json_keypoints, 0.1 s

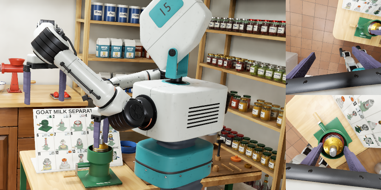R 467 3 976, 0 0 -100, 44 -90 0, 73. L 426 310 1208, 0 0 -100, 0 -100 0, 128. Base. Camera -799 1010 1530, 70 -69 -20, -69 -72 8
{"right": {"points": [467.6, 3.2, 1095.6, 447.2, 44.7, 975.6, 487.8, -38.9, 975.7]}, "left": {"points": [425.8, 310.1, 1328.0, 425.8, 236.1, 1208.0, 425.8, 384.1, 1208.0]}, "base": [0.0, 0.0, 0.000]}

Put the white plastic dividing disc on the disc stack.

{"right": {"points": [468.2, 4.4, 1130.3, 447.9, 46.0, 1010.2, 488.5, -37.6, 1010.3]}, "left": {"points": [425.7, 309.9, 1327.5, 425.8, 235.9, 1207.5, 425.8, 383.9, 1207.5]}}
